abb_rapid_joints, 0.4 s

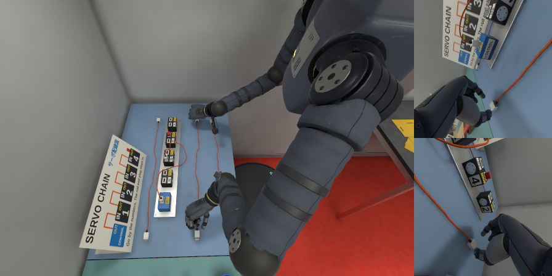R joints 5 11 -44 82 -38 -62 31, 467 -147 765, 16 -55 -82, 96 28 0, 18, tips 15 24 125, 15 70 125, 6 43 74, -10 40 66, -21 39 60. L joints 29 53 -97 100 -7 -86 94, 316 388 765, -16 55 -82, -96 -28 0, 17, tips 15 -24 125, 15 -69 126, 7 -43 74, -10 -40 66, -22 -39 59. Torso joints 839. Base. Camera 256 541 1560, 13 -58 -81, -97 -24 2
T_ROB_R: MoveAbsJ [4.9,11.4,-44.1,82.5,-37.6,-61.7,31.2], vmax, fine, tool0;
T_ROB_R: g_MoveTo 17.6;
T_ROB_R: Set_thumb [15.4,24.0,124.5];
T_ROB_R: Set_index [15.2,69.8,125.4];
T_ROB_R: Set_middle [6.1,43.3,73.9];
T_ROB_R: Set_ring [-9.7,40.3,66.1];
T_ROB_R: Set_little [-21.5,38.8,59.7];
T_ROB_L: MoveAbsJ [28.7,52.6,-97.5,99.8,-6.5,-85.7,93.5], vmax, fine, tool0;
T_ROB_L: g_MoveTo 16.8;
T_ROB_L: Set_thumb [15.1,-24.5,124.7];
T_ROB_L: Set_index [15.3,-69.2,125.6];
T_ROB_L: Set_middle [6.6,-43.4,73.9];
T_ROB_L: Set_ring [-10.1,-40.3,66.1];
T_ROB_L: Set_little [-21.6,-39.1,59.4];
Set_torso [839.2];
Set_base [0.0,0.0,0.0];

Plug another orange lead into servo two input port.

T_ROB_R: MoveAbsJ [5.5,11.2,-43.9,76.3,-39.9,-56.9,35.4], vmax, fine, tool0;
T_ROB_R: g_MoveTo 17.5;
T_ROB_R: Set_thumb [15.4,23.4,124.7];
T_ROB_R: Set_index [15.2,69.5,125.4];
T_ROB_R: Set_middle [6.1,43.5,74.0];
T_ROB_R: Set_ring [-9.7,40.2,65.5];
T_ROB_R: Set_little [-21.3,38.8,59.7];
T_ROB_L: MoveAbsJ [26.8,50.8,-97.5,93.5,-8.1,-81.3,95.3], vmax, fine, tool0;
T_ROB_L: g_MoveTo 16.5;
T_ROB_L: Set_thumb [15.2,-24.3,124.7];
T_ROB_L: Set_index [15.3,-69.3,125.6];
T_ROB_L: Set_middle [6.6,-43.4,74.0];
T_ROB_L: Set_ring [-10.2,-39.7,65.5];
T_ROB_L: Set_little [-21.6,-39.3,59.4];
